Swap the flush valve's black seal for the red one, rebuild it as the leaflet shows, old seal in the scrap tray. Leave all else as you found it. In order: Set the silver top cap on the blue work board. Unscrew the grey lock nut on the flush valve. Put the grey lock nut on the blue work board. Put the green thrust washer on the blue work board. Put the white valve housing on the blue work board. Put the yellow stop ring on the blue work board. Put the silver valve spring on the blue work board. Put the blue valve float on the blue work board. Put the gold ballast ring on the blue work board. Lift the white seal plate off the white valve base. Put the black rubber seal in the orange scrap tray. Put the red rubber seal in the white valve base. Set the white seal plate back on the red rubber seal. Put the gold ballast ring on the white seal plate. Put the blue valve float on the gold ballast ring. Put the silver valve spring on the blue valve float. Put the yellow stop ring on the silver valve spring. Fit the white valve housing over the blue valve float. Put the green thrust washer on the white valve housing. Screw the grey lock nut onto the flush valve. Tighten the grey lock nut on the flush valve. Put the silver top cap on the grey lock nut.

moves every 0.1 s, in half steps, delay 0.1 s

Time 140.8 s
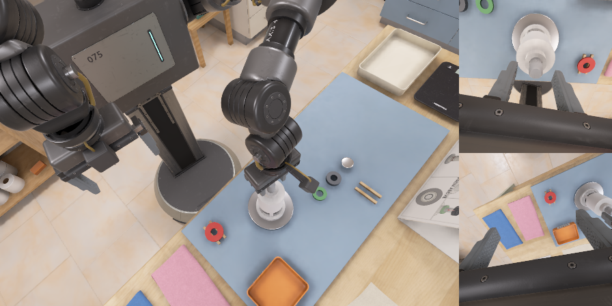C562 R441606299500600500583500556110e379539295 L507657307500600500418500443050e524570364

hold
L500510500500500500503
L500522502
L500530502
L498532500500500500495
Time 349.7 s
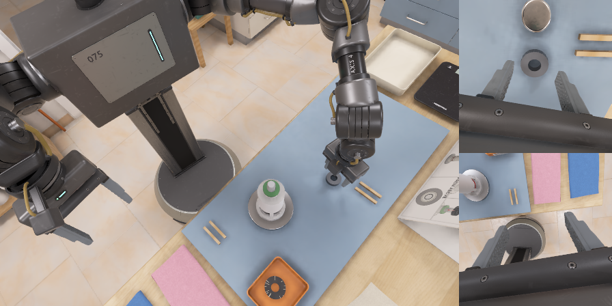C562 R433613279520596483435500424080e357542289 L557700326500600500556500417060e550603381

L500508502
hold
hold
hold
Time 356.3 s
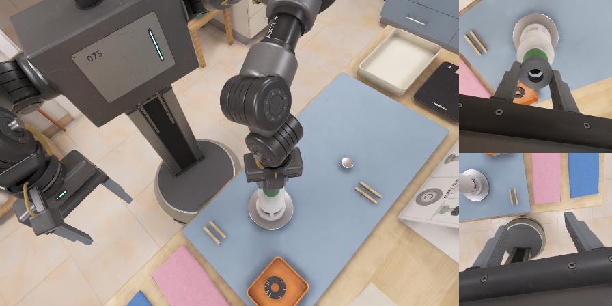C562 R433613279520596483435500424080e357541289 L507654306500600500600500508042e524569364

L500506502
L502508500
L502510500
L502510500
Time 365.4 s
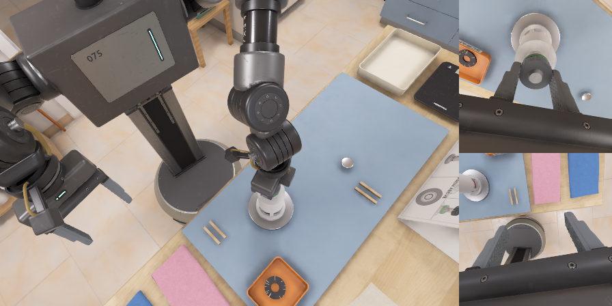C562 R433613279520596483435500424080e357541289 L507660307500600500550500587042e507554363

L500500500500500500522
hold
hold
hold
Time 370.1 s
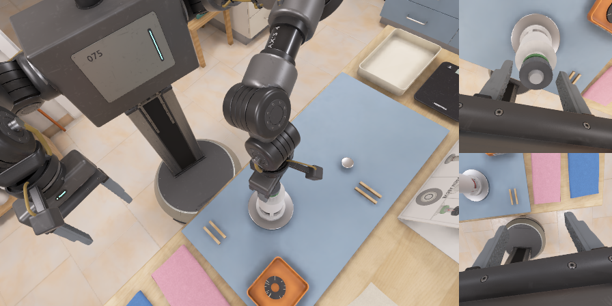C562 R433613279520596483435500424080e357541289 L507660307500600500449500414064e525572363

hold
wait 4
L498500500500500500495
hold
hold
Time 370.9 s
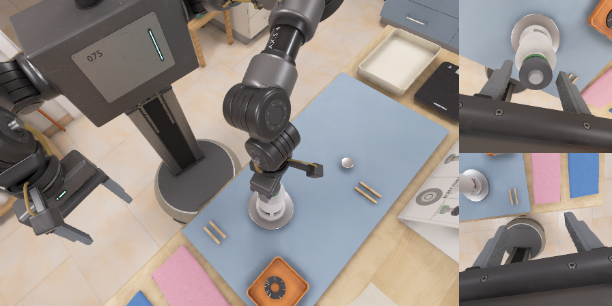C562 R433613279520596483435500424080e357541289 L506660307500600500450500413061e525572363

L500500500500500500495
L500500500500500500495
L500500500500500500495
L500500500500500500495
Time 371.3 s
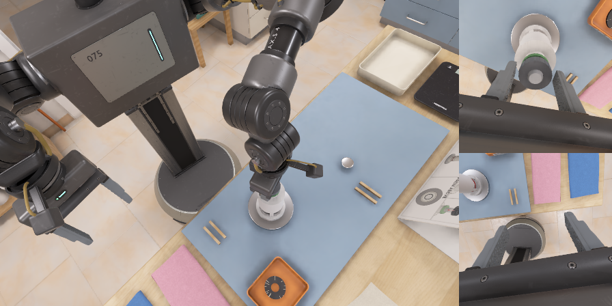C562 R433613279520596483435500424080e357541289 L506660307500600500450500413051e525572363

L500500500500500500495
L500500500500500500495
L500500500500500500495
L500498500500500500495
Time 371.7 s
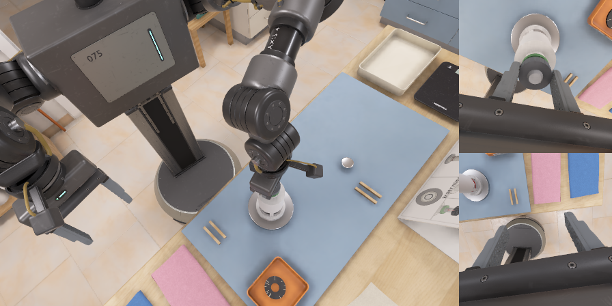C562 R433613279520596483435500424080e357541289 L506660307500600500450500413042e525572363

L500498500
hold
L500498500500500500495
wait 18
L500498500500510500500
L500498500500540500500
L500500500500570500500
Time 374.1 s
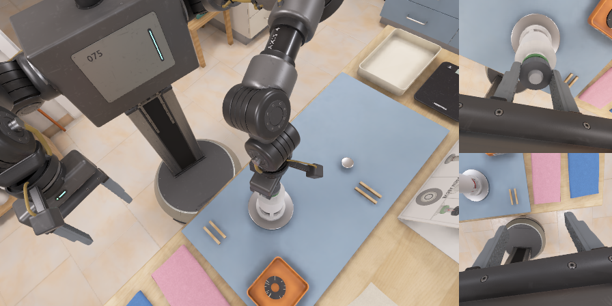C562 R433613279520596483435500424080e357541289 L506660307500600500446500416042e525572363

L500500500500584500500
L500500500500588500500
L500500500500588500500
L500500500500588500500
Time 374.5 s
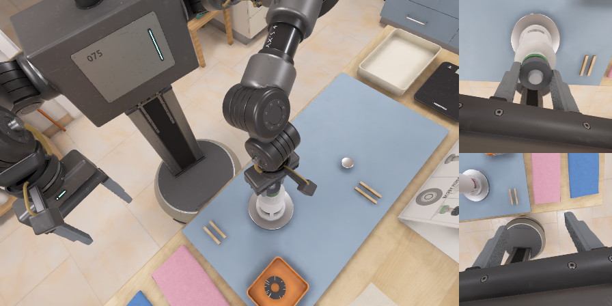C562 R433613279520596483435500424080e357541289 L506660307500600500410500457042e524569363

L500500500500588500500
L500500500500588500500
L500500500500590500500
L500500500500590500500
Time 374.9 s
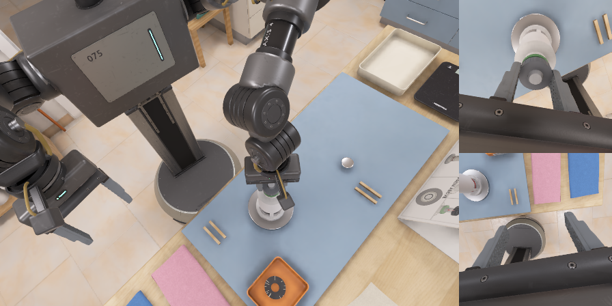C562 R433613279520596483435500424080e357541289 L507660307500600500401500515042e522566364

L500500500500590498500
L500500500500588498500
L500500500500588500500
L500500500500588500500
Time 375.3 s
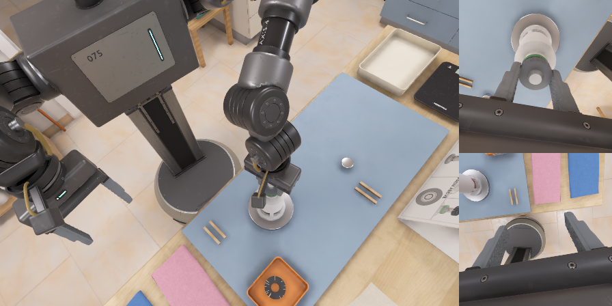C562 R433613279520596483435500424080e357541289 L507660307500600500427500569042e519563364

L500500500500588498500
L500500500500588498500
L500500500500588500500
L500500500500590500500
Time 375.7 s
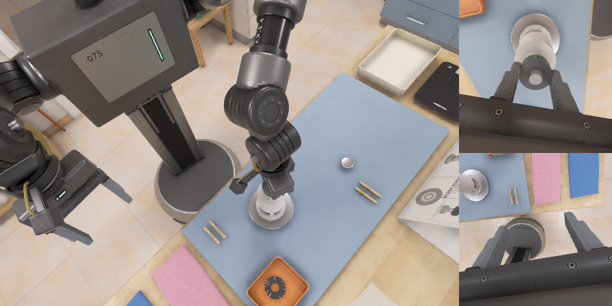C562 R433613279520596483435500424080e357541289 L507660307500600500478500598042e516560363

L500500500500588500500
L500500500500588500500
L500500500500578500500
L500498500500550500500
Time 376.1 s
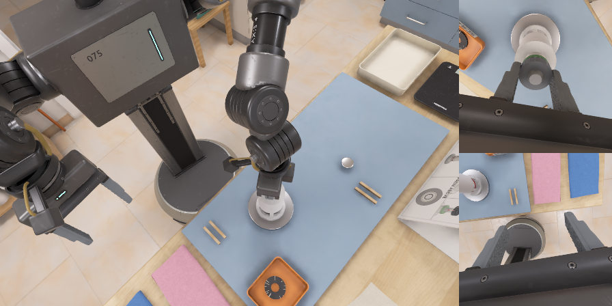C562 R433613279520596483435500424080e357541289 L507660307500600500537500593042e513558363

hold
hold
hold
L500500500500500500522
hold
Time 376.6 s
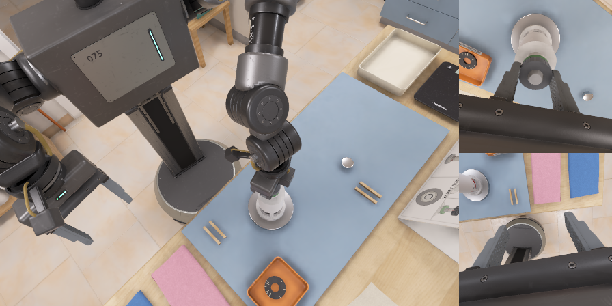C562 R433613279520596483435500424080e357541289 L507660307500600500550500587042e512557363

hold
hold
hold
hold
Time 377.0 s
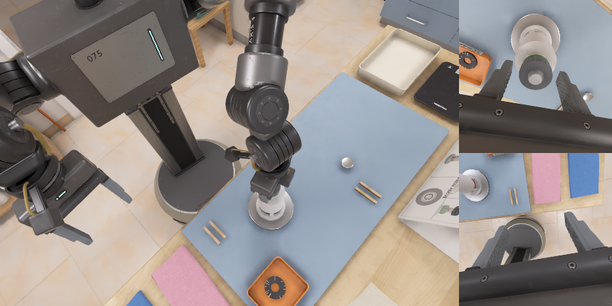C562 R433613279520596483435500424080e357541289 L507660307500600500550500587064e512557363

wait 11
L500500502500492500500
L500500502500470500500
L500500500500446500500
L500498500500434500500
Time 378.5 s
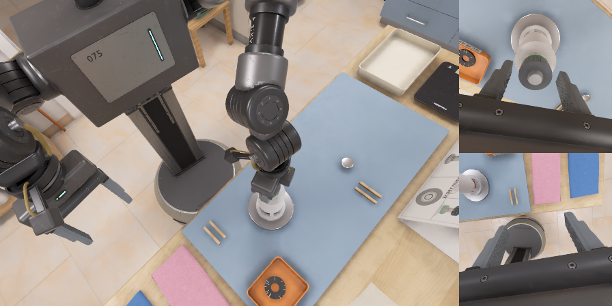C562 R433613279520596483435500424080e357541289 L507660307500600500539500592064e514558363

L500498500500432500500
L500500500500430500500
L500500500500432500500
L500500500498432500500
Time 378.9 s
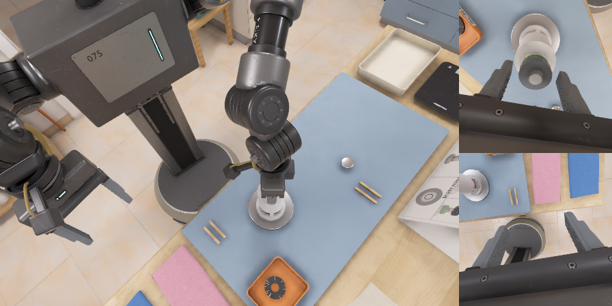C562 R433613279520596483435500424080e357541289 L507660307500600500493500600064e517561363

L500500500498432500500
L500500502500432500500
L500500500500430500500
L500500500500430500500
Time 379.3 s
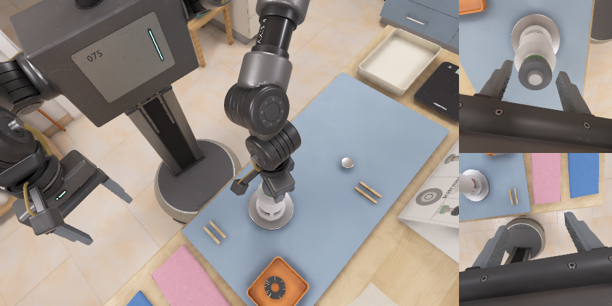C562 R433613279520596483435500424080e357541289 L507660307500600500450500586064e520564364

L500500500500432500500
L500500500500432500500
L500500500500432500500
L500500500500432500500
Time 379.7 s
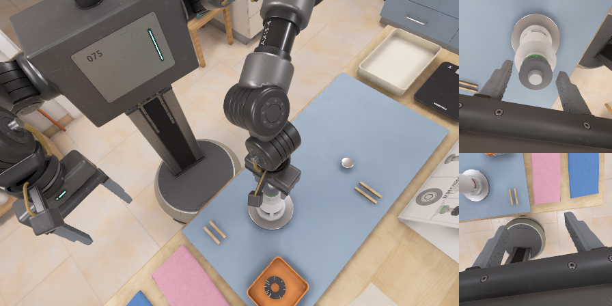C562 R433613279520596483435500424080e357541289 L507660307500600499416500554064e522567364

L498500500500432500500
L500500500500432500500
L500498500500430500500
L500500500500430500500
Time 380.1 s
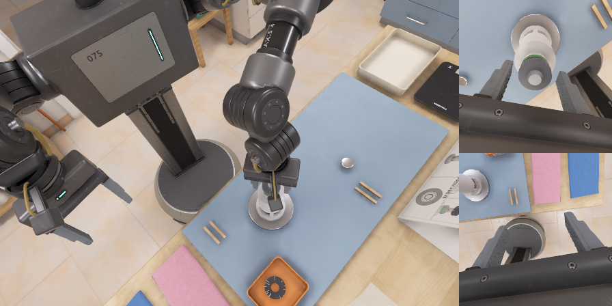C562 R433613279520596483435500424080e357541289 L507660307500600499401500511064e524570363

L500500500500432500500
L500500500500432500500
L500500500500432500500
L500500502500432500500
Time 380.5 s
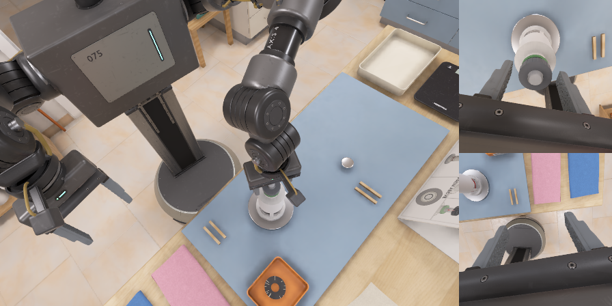C562 R433613279520596483435500424080e357541289 L507660307500600500406500465064e525573363

L500500502500432500500
L500500502500432500500
L500500500500430500500
L500500500500438500500
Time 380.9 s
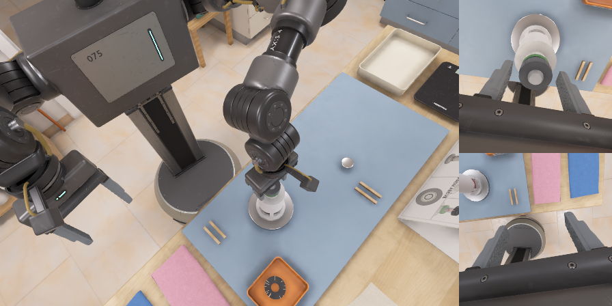C562 R433613279520596483435500424080e357541289 L506660307500600500432500427064e527576363

L498500500500462500500
hold
hold
L500500500
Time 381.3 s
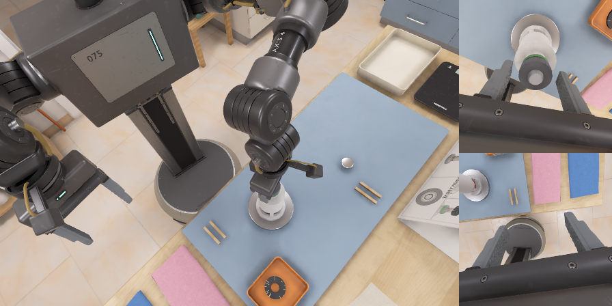C562 R433613279520596483435500424080e357541289 L506660307500600500450500413064e527577363

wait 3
L500500500500500500495
hold
hold
L500498500500500500495
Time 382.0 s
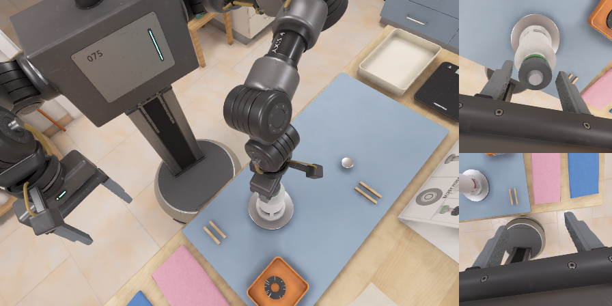C562 R433613279520596483435500424080e357541289 L506660307500600500450500413059e527577362

hold
L500500500500500500495
hold
L500500502500500500495
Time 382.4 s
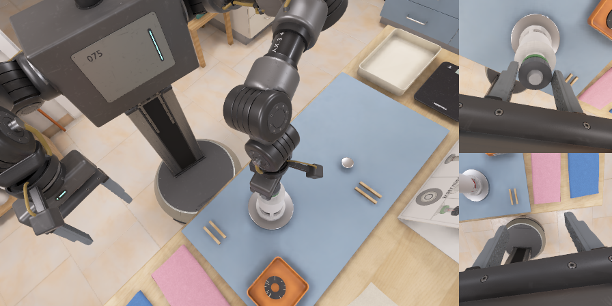C562 R433613279520596483435500424080e357541289 L506660307500600500450500413049e527577362

hold
L500498500500500500495
L500500500
hold
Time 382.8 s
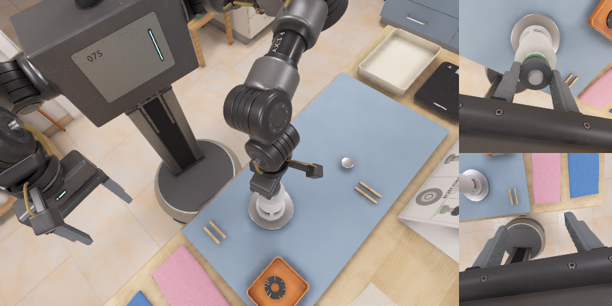C562 R433613279520596483435500424080e357541289 L506660307500600500450500413042e527577362

L500500500500500500495
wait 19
L500500500500510500500
L500500500500540500500
L500500500500570500500
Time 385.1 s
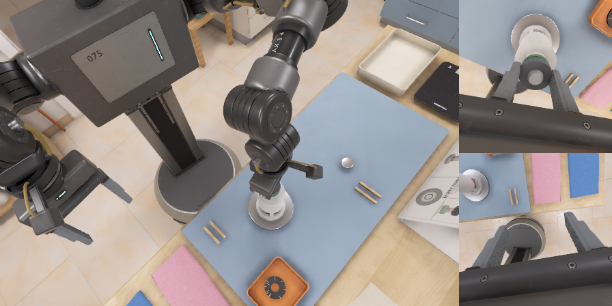C562 R433613279520596483435500424080e357541289 L506660307500600500442500419042e527576362

L500500500500584500500
L500500500500588500500
L500500500500588500500
L500500500500590500500
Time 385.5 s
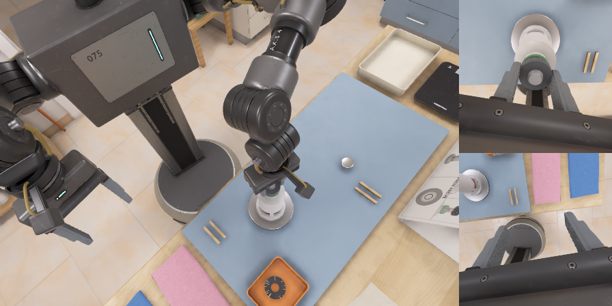C562 R433613279520596483435500424080e357541289 L507660307500600500407500464042e526574363

L500500500500588500500
L500500500500588500500
L500500500500588500500
L500500500500588500500
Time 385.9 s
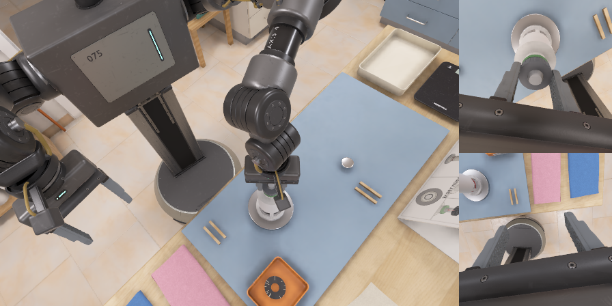C562 R433613279520596483435500424080e357541289 L507661307500600500403500523042e525571363

L500500500500588500500
L500500500500590500500
L500500500500590500500
L500500500500588500500
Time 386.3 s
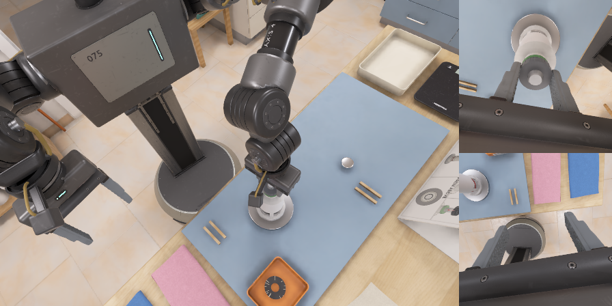C562 R433613279520596483435500424080e357541289 L507661307500600500433500574042e523568363

L500500500500588500500
L500500500500588500500
L500500500500588500500
L500500500500588500500
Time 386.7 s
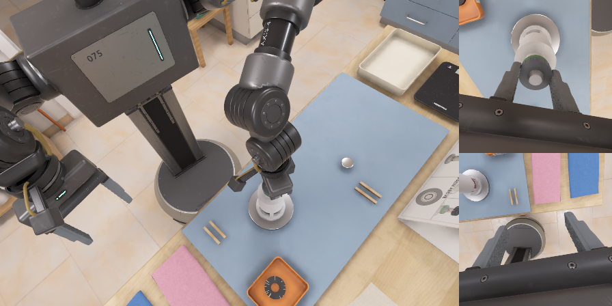C562 R433613279520596483435500424080e357541289 L507661307500600500486500599042e520565363

L500500500500588500500
L500500500500588500500
L500500500500578500500
L500500500500550500500
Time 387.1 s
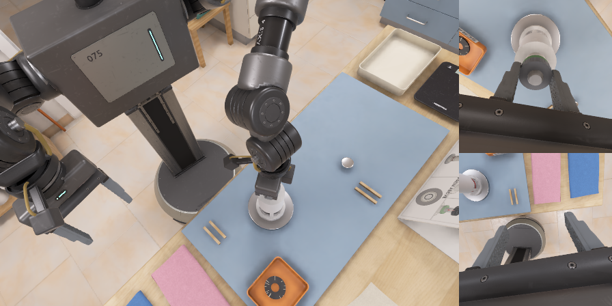C562 R433613279520596483435500424080e357541289 L507661307499600500542500591042e517562363

hold
hold
hold
L500500500500500500522
hold
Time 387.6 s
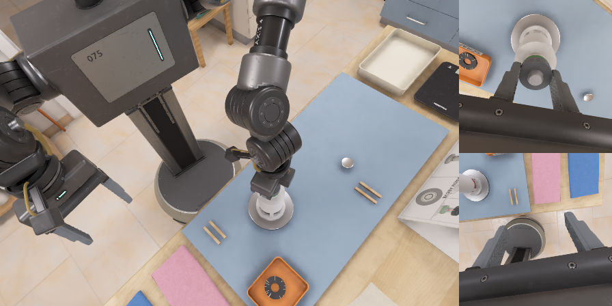C562 R433613279520596483435500424080e357541289 L507661307500600500550500586042e517561363

hold
hold
hold
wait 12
L500500500500492500500
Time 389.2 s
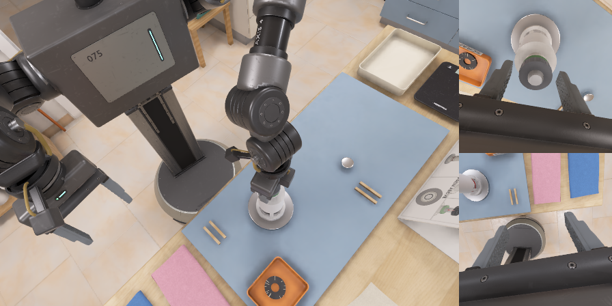C562 R433613279520596483435500424080e357541289 L507661307500600500550500586064e517561363

L500500500500470500500
L500500500500446500500
L500500502500434500500
L500500502500430500500
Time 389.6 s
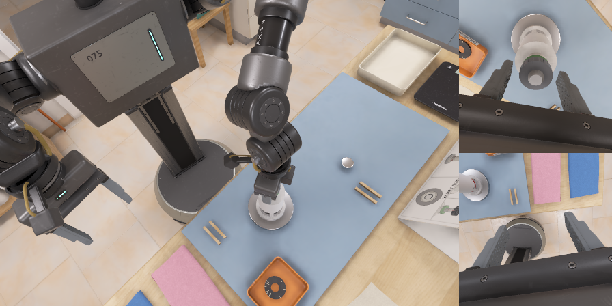C562 R433613279520596483435500424080e357541289 L507661307499600500523500597064e519563363

L500500500500432500500
L500500500500432500500
L500500500500432500500
L500500500500430500500
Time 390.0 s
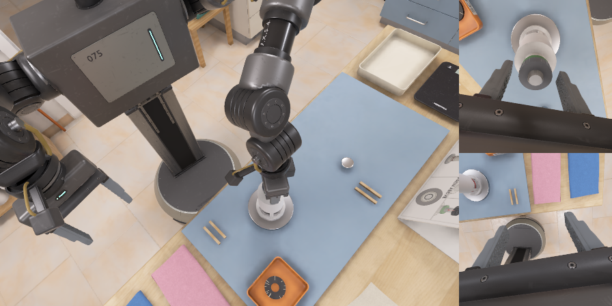C562 R433613279520596483435500424080e357541289 L507661307499600500477500597064e521566364

L500500500500430500500
L500500502500430500500
L500500500498432500500
L500498500498432500500
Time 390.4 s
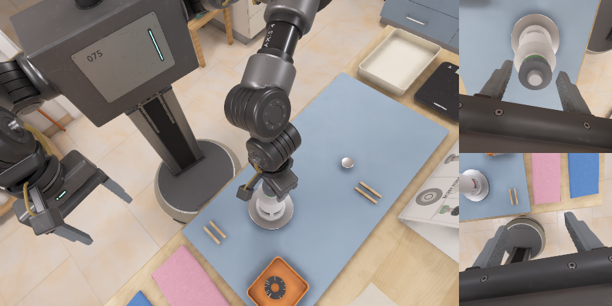C562 R433613279520596483435500424080e357541289 L507661307500600499435500576064e524569364

L500500500500432500500
L500500500500432500500
L500500500500430500500
L500500500500430500500
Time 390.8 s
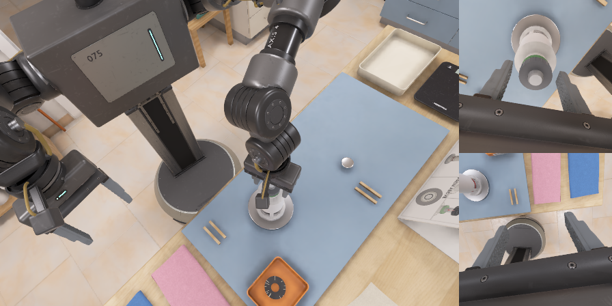C562 R433613279520596483435500424080e357541289 L507661307500600499408501539064e525571364

L500500500500432500500
L500500500500432500500
L500500500500432500500
L500500502500432500500
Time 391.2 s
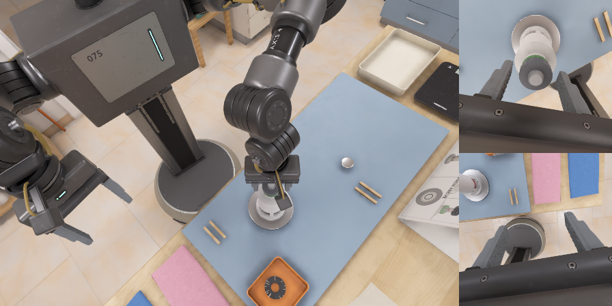C562 R433613279520596483435500424080e357541289 L507661307500600499400500494064e527574363

L500500502500432500500
L500500500500432500500
L498500500500430500500
L498500500500430500500
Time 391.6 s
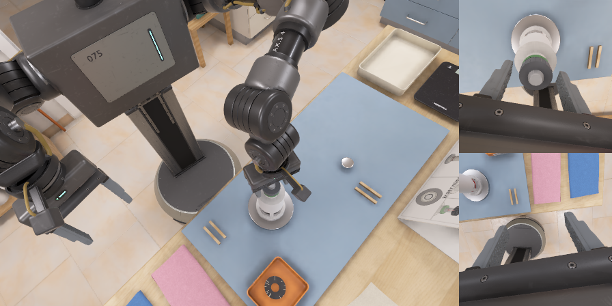C562 R433613279520596483435500424080e357541289 L507661307501600499414500449064e528577363

L500500500500432500500
L500500500500432500500
L500500500500440500500
L500500500500462500500
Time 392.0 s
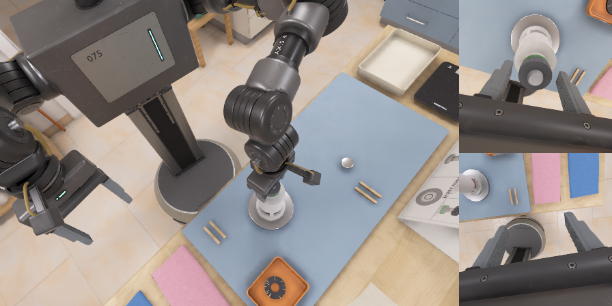C562 R433613279520596483435500424080e357541289 L506661307501600500444500417064e528580362

L502500500
hold
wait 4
L500500502500500500495
hold
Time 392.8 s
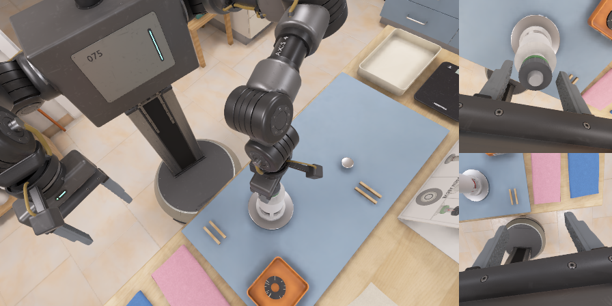C562 R433613279520596483435500424080e357541289 L507661307501600500450500414064e529580362

hold
L500498500500500500495
hold
L500500500500500500495
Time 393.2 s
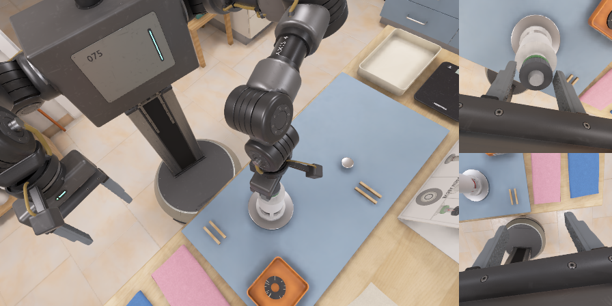C562 R433613279520596483435500424080e357541289 L507661307501600500450500414054e529580362

L498500500
L500500500500500500495
hold
L500500500500500500495
